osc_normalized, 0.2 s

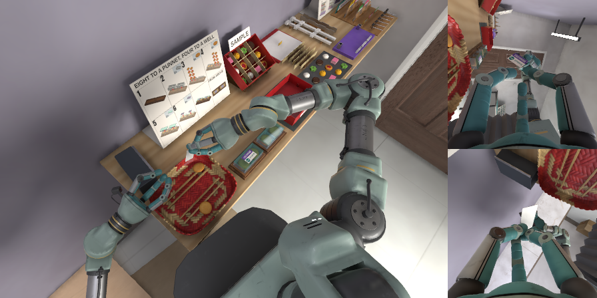R 458 -102 229, 37 77 -52, -93 33 -17, 4, tips 0 2 144, -13 6 139, -8 -11 144. L 448 15 199, 18 -96 20, 59 27 76, 23, tips 0 20 146, 17 -10 146, -17 -10 147. Base. Camera 109 100 873, 38 -37 -85, -63 -77 5

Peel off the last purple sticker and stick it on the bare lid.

[0.005, 0.021, 0.014, -0.002, 0.000, -0.118, 1.00, 0.000, -0.029, 0.012, 0.030, 0.013, 0.025, -0.030, 0.018, 0.024, -0.004, -0.021, -0.003, -0.043, -0.061, 0.048, 0.67, 0.000, 0.000, 0.000, 0.000, 0.000, 0.000, 0.000, 0.000, 0.000, 0.000, 0.000, 0.000]
